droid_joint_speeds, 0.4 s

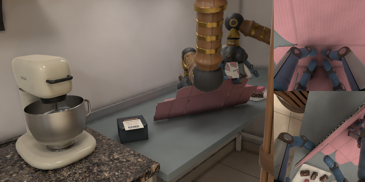R joints -96 -23 62 129 21 -115 50, 421 -122 1028, 4 0 -100, 100 -7 4, 39, tips 0 -29 162, 144 0 160, 0 30 163, -146 0 157. L joints -31 10 8 88 -1 -98 154, 563 20 881, 0 0 -100, 66 -75 0, 28, tips 0 23 179, 25 1 179, 0 -24 179, -25 1 179. Torso joints 605. Base. Camera -509 680 1351, 91 -31 -27, -34 -94 -8

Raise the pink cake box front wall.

[0.15, -0.16, -0.28, 0.06, 0.07, 0.22, 0.14, 0.80, 0.000, -0.004, 0.005, 0.000, 0.000, 0.000, 0.000, 0.000, 0.000, 0.000, 0.000, 0.000, -0.01, -0.01, 0.00, 0.08, 0.00, -0.07, 0.01, 0.85, 0.000, 0.000, 0.000, -0.002, 0.001, 0.000, 0.000, 0.000, 0.000, 0.003, -0.003, -0.001, 0.001, 0.000, 0.000, 0.000]
